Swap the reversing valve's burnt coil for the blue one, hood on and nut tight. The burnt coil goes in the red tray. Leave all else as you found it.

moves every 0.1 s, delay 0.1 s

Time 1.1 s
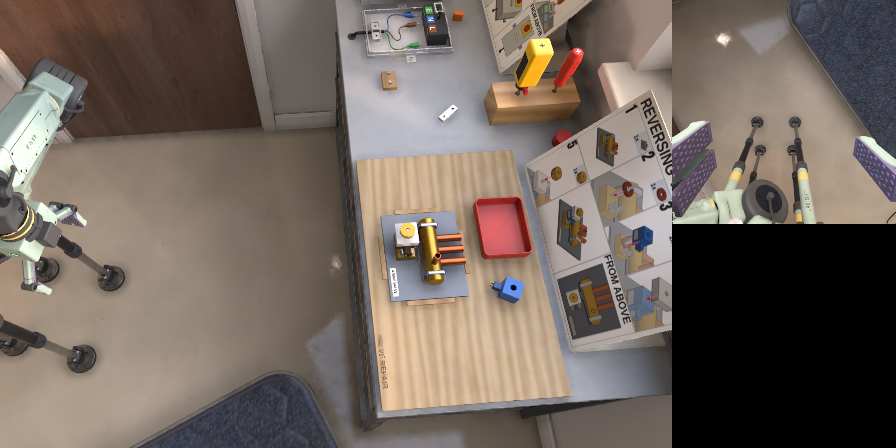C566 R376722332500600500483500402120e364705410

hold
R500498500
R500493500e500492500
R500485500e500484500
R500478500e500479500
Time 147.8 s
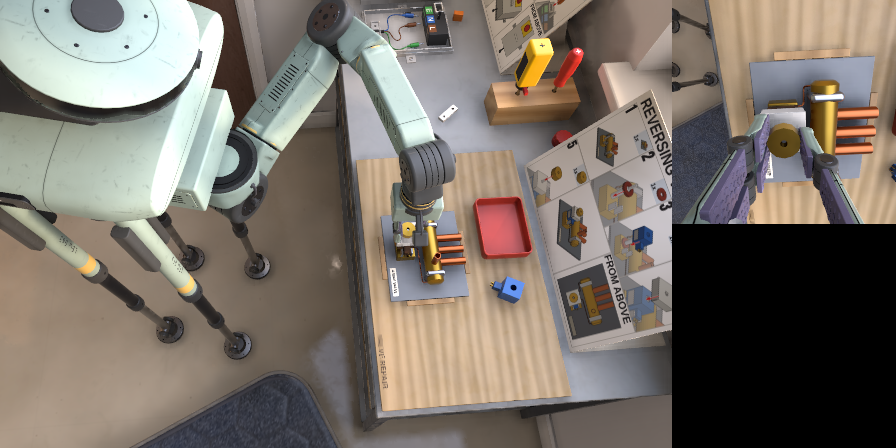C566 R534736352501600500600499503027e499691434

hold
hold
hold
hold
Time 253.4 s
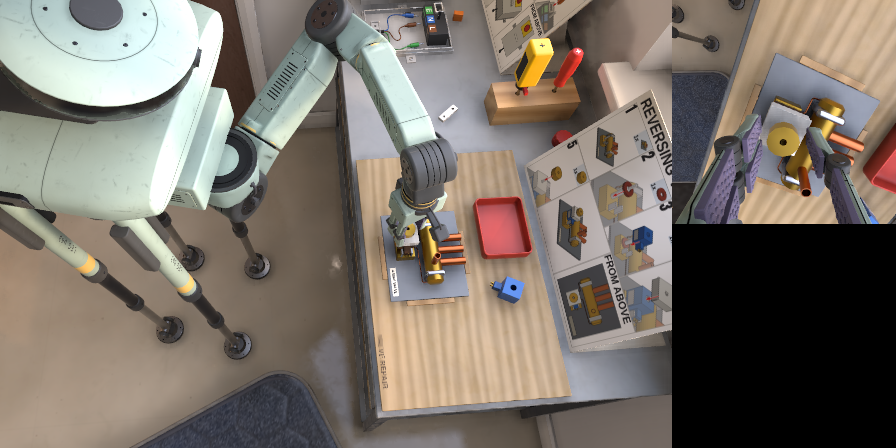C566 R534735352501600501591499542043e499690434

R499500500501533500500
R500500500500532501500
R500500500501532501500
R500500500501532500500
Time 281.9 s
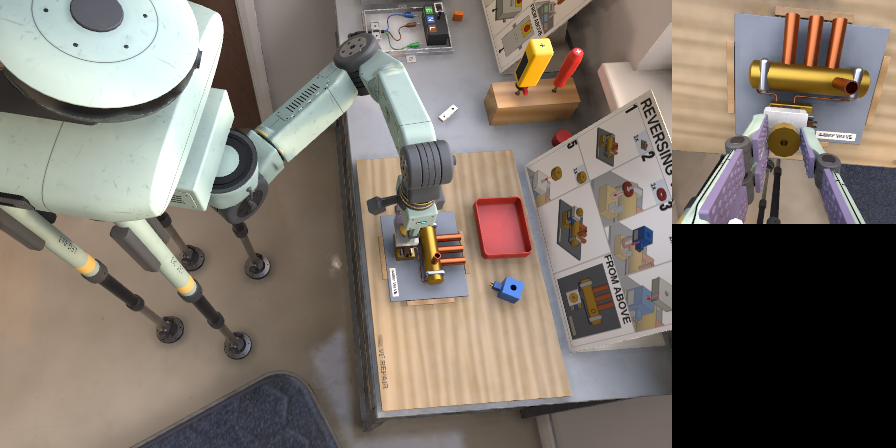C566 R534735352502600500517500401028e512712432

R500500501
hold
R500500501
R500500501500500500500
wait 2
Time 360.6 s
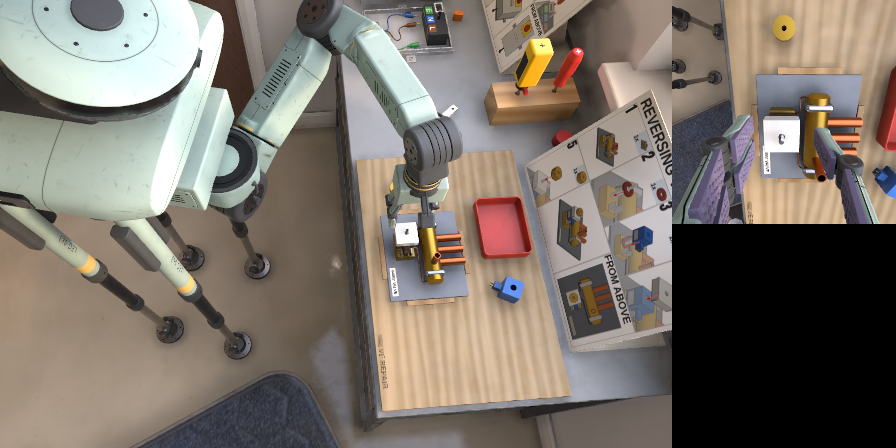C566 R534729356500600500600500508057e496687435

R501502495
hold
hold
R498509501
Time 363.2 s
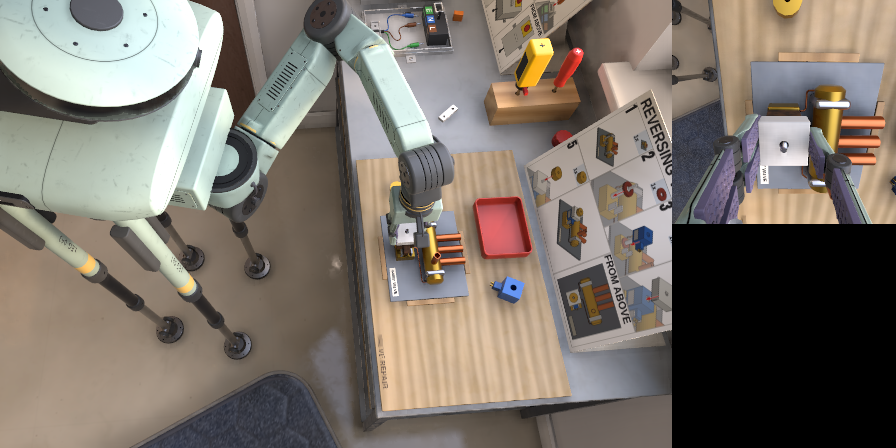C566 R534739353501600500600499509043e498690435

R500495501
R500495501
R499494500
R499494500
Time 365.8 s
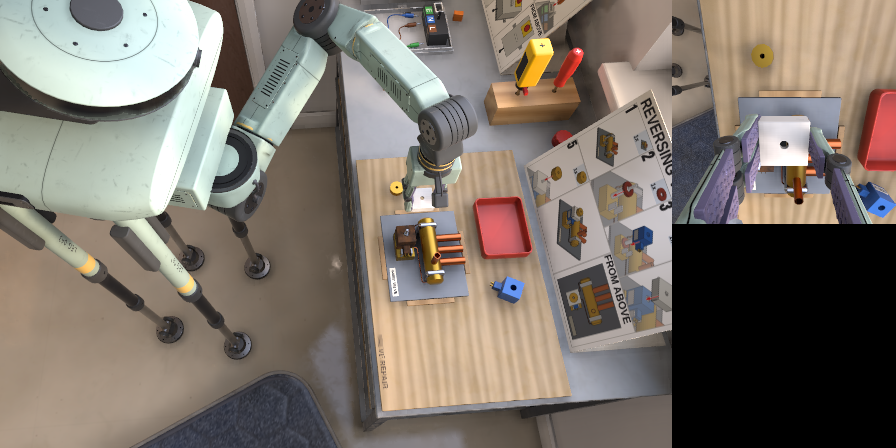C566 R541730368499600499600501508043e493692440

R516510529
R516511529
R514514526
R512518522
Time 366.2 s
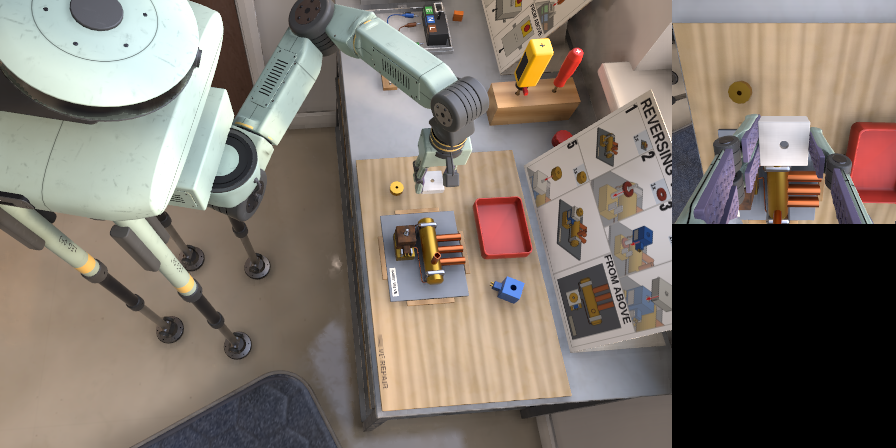C566 R548735380499600499600501508043e490698444

R511521519
R511521517e493504505
R507520510e491493503
R502520504
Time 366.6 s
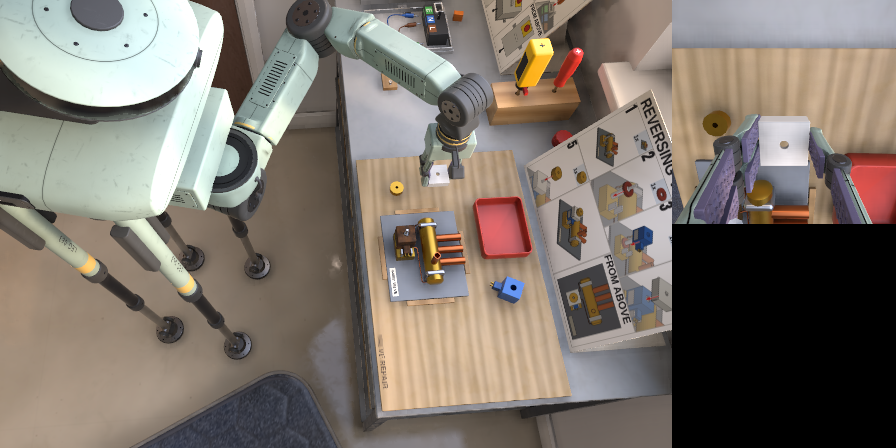C566 R553744388499600499600501508043e488702447

R500520500
R500520500
R500512500
hold
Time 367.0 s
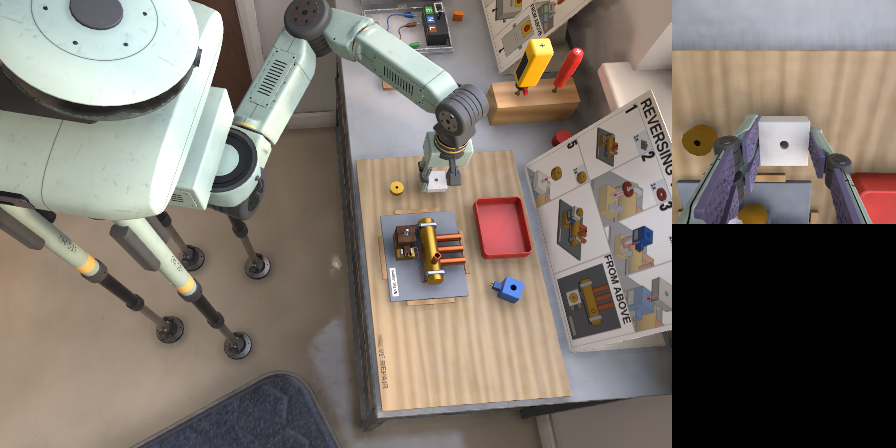C566 R553752388500600500600501508043e487703448

hold
hold
R499501500
R499502500
R500502500
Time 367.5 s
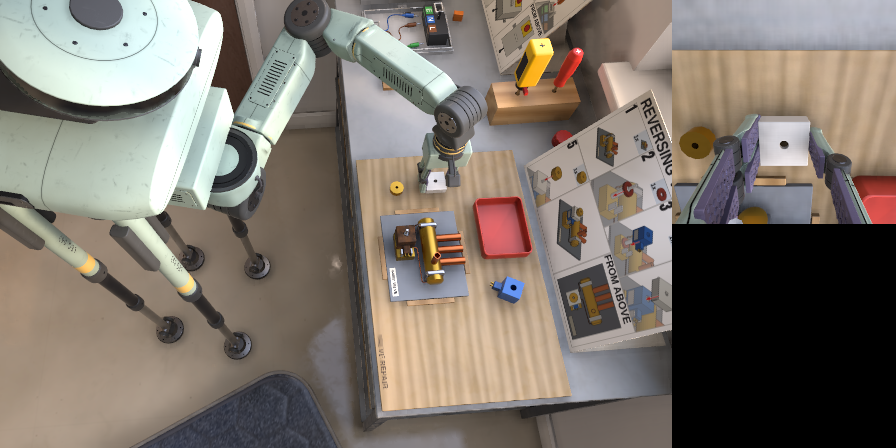C566 R552752388500600500600500508043e486703449

R500502499
R500502499
R500502500
R500502500
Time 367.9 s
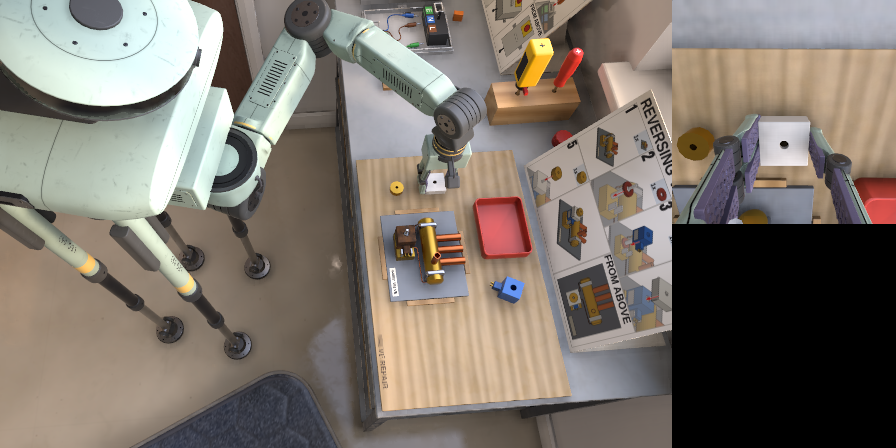C566 R552753388500600500600500508043e486704449

R500502500
R500502500
R501502500
R500502500
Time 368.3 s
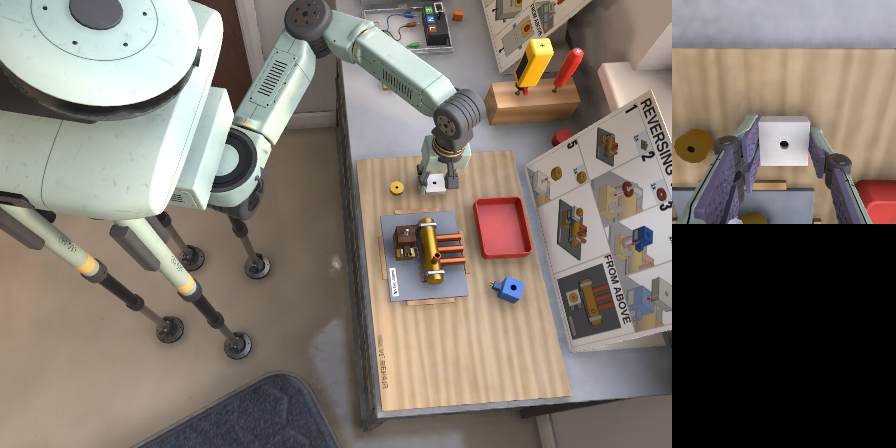C566 R552754388500600499600500508043e486704449

R500502500
R500500500
hold
hold
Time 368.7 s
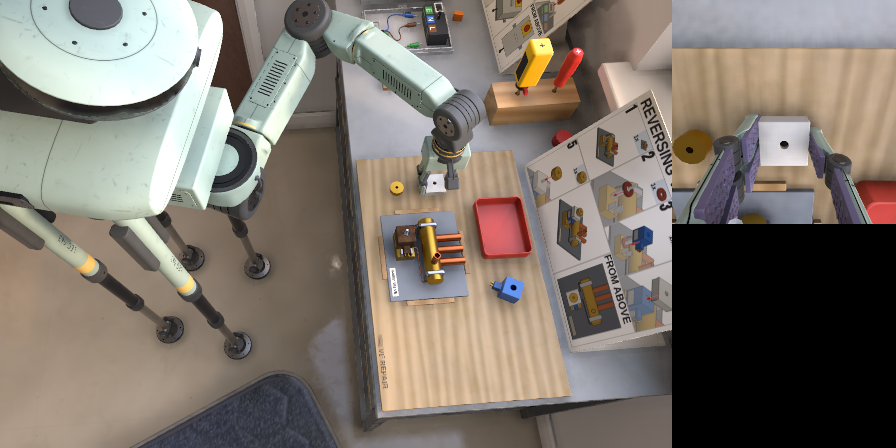C566 R552754388500600500600500508043e487704449

hold
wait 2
R500500500500500500515
R500500500500500500513
hold
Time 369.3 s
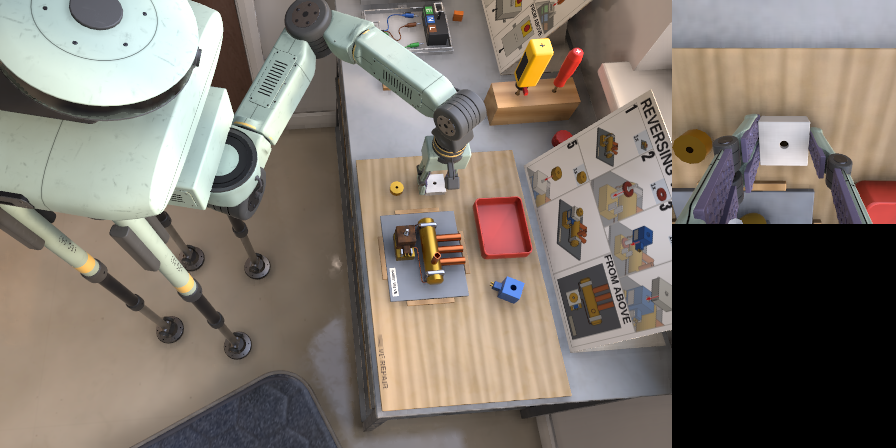C566 R553754388500600500600500508047e487704449

hold
hold
hold
R500496500
R500489500
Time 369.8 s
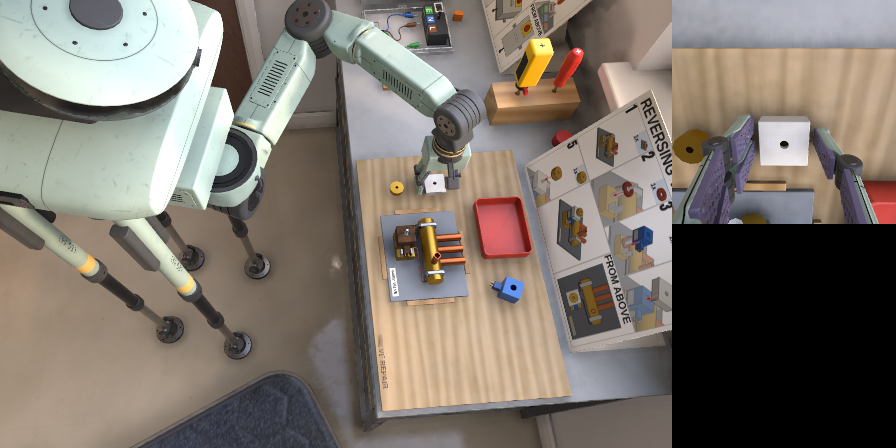C566 R552754388500600499600500508056e487704449

R500483500
R499481499
R500485500
R500492500
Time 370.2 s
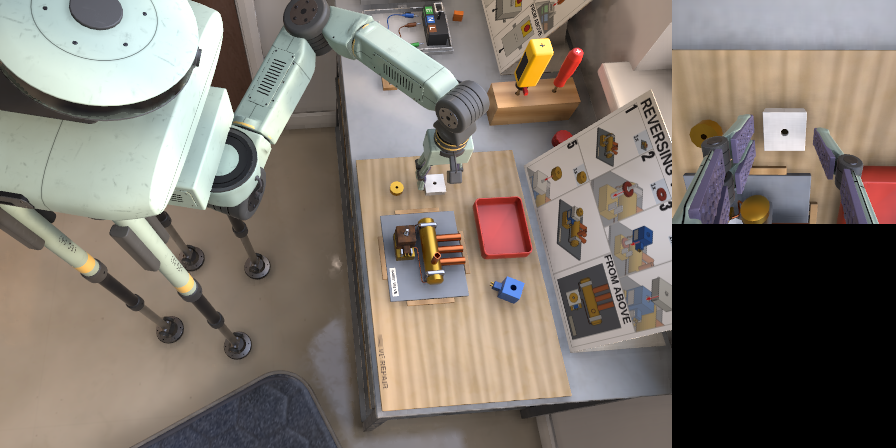C566 R552747388500600499600500508056e486702448

hold
hold
R496487493500500500494
R491475485
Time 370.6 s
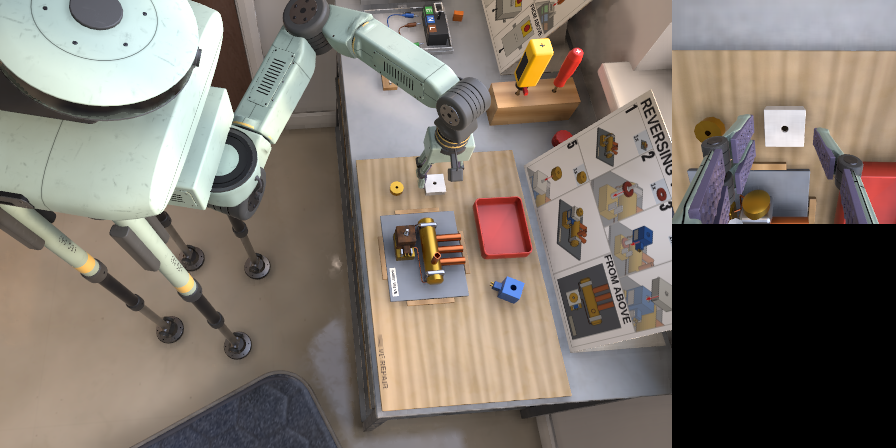C566 R552746388500600499600501508056e486701448

R488468480
R488471480501500500500
R488479477
R485487472500500500500
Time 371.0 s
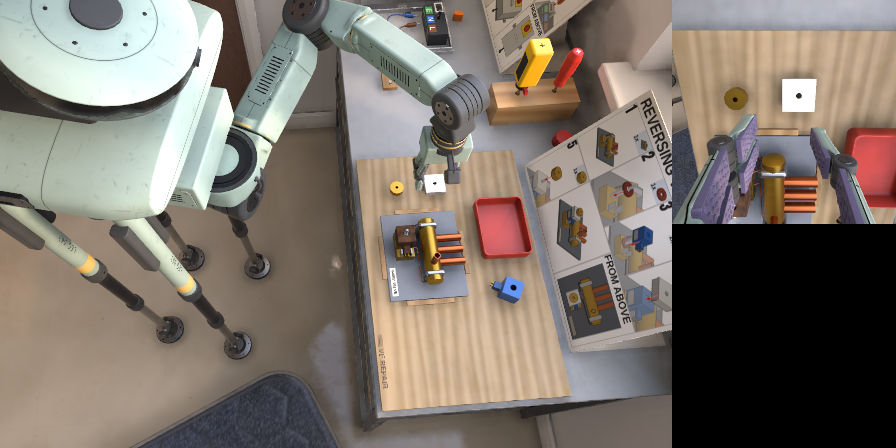C566 R548734380500600500600500508050e487694444

R483491470
R483492471
R484491472
R485492472
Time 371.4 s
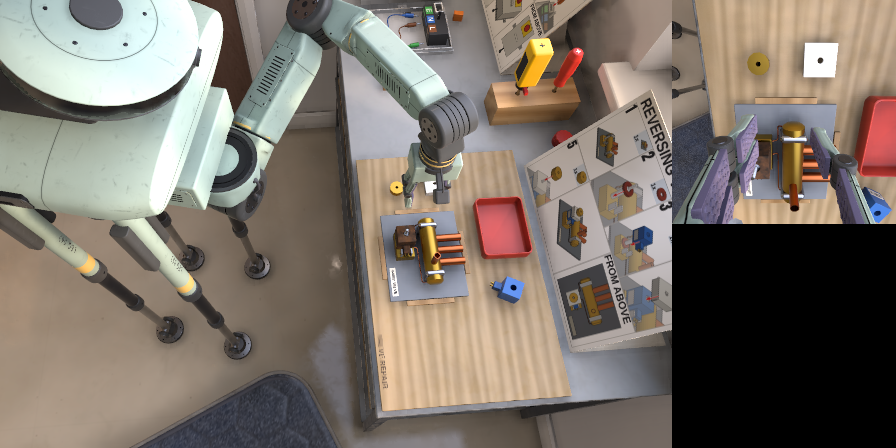C566 R541730367500600500600500508050e490689440

R487498475e512498491
R488503477e518508492
R490507479
R491508479
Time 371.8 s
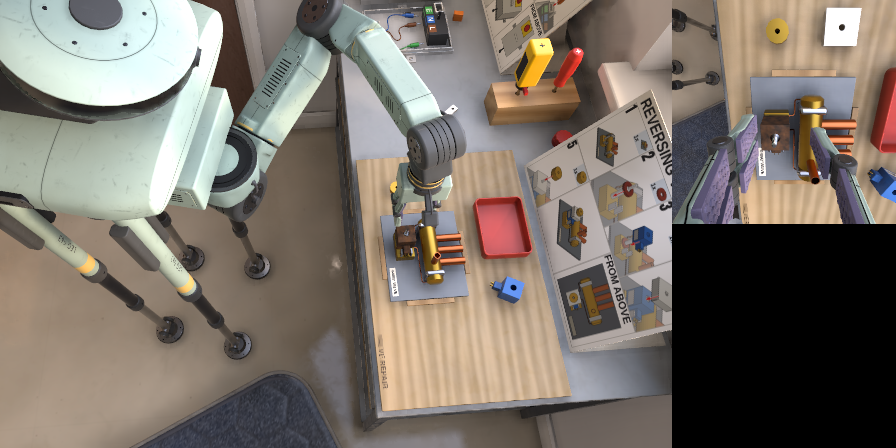C566 R535729357500600500600500508050e495687436

R493505486
hold
hold
hold
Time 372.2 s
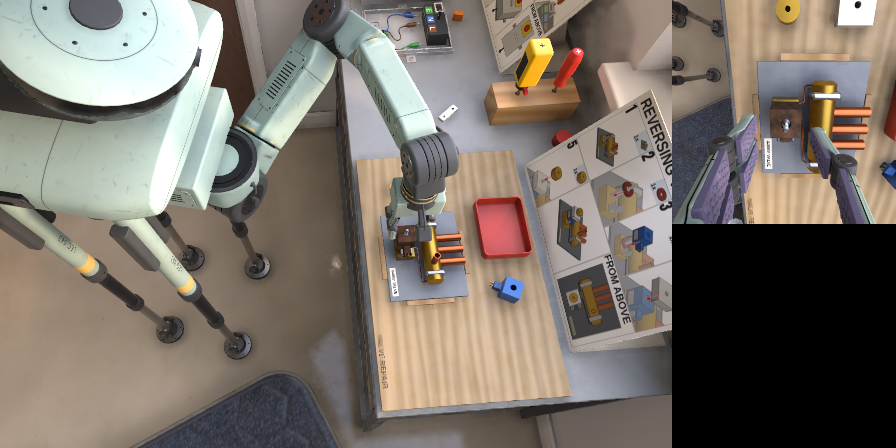C566 R533731352500600500600500508050e498687434

R501509500
R502518501
R502520500
R500517500
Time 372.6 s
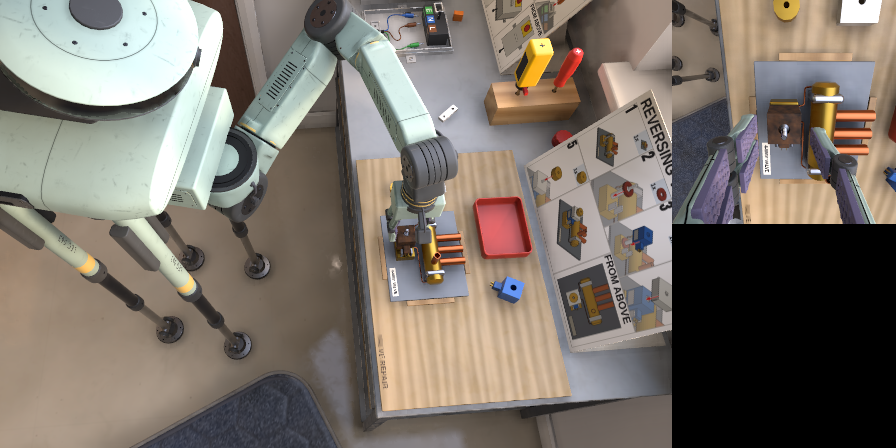C566 R534736353500600500600500508050e498689434

R500515499
R500514500
R500509500
hold
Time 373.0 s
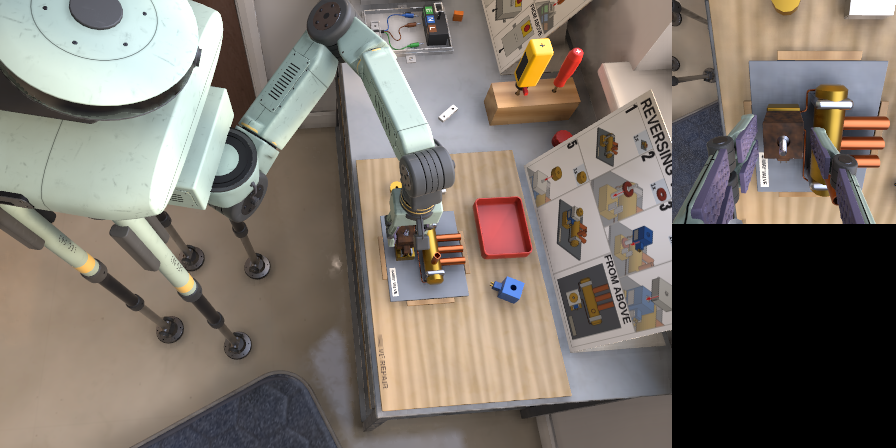C566 R534742352500600500600500508050e499691435

hold
R500500500500500500479
hold
hold
hold
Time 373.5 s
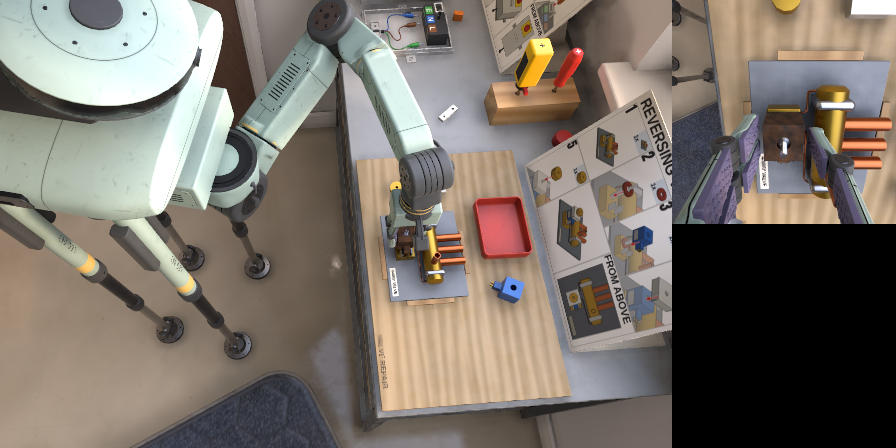C566 R534742352500600500600500508043e499692435

hold
hold
R500500500500500500493
hold
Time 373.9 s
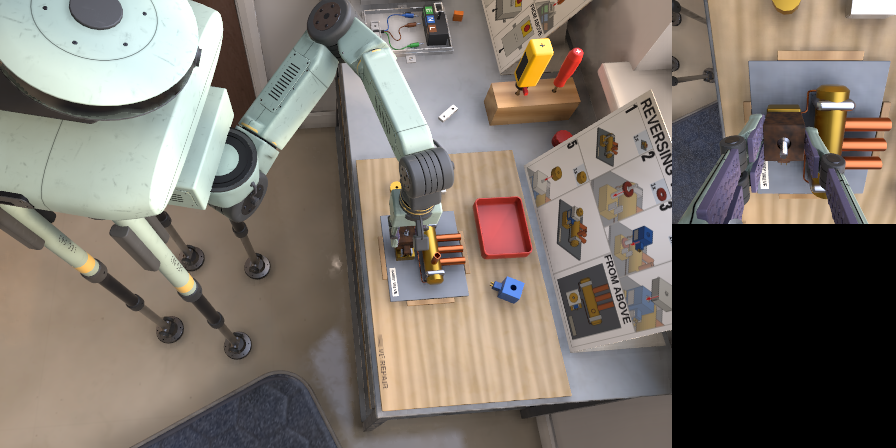C566 R534742352500600500600500508036e499692435

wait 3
R500498501
R500496501
R501495501
R501495500
R501494500
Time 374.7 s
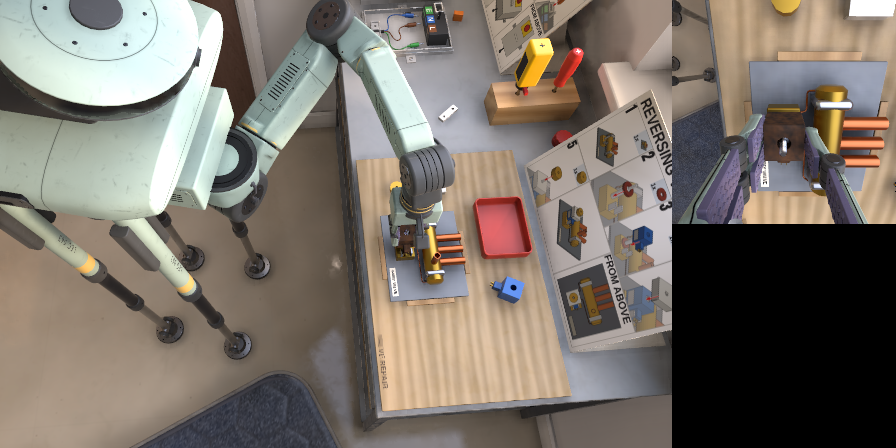C566 R534741353500600500600500508036e499691435

R500494500
R500494500
R501494501
R501493501
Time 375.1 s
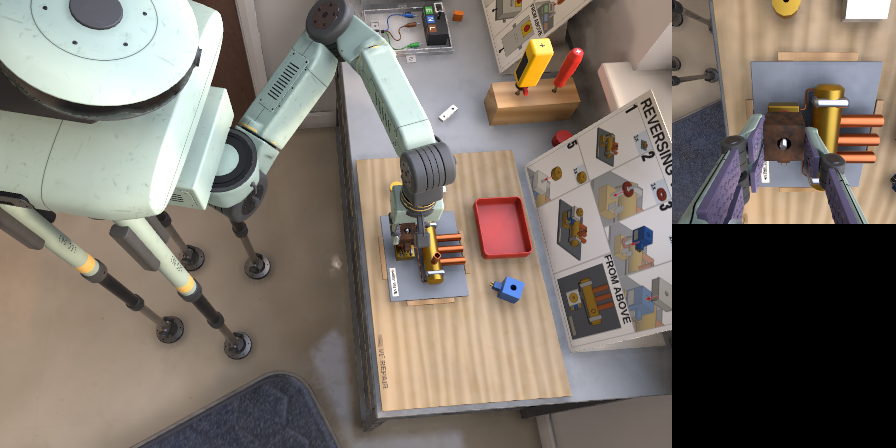C566 R534738353500600500600500508036e499691435

R501494501
R501494501
R500493501
R500492501
